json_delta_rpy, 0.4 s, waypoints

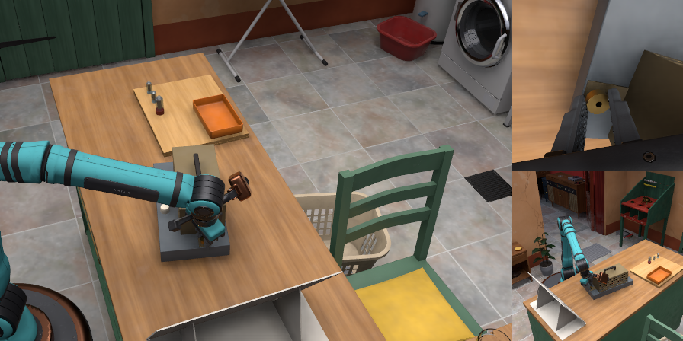R 577 -323 74, 11 22 -97, -7 97 21, 24. Base. Camera -6 -1229 1312, 47 57 -67, 80 -60 5

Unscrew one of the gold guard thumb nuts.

{"arm": {"position": {"x": 0.7, "y": 1.0, "z": -1.4}, "rotation": {"roll": -1.6, "pitch": -3.7, "yaw": 15.1}, "grip": 0.16}, "base": {"forward": 0.1, "left": 0.0, "turn_left": 0.0}}
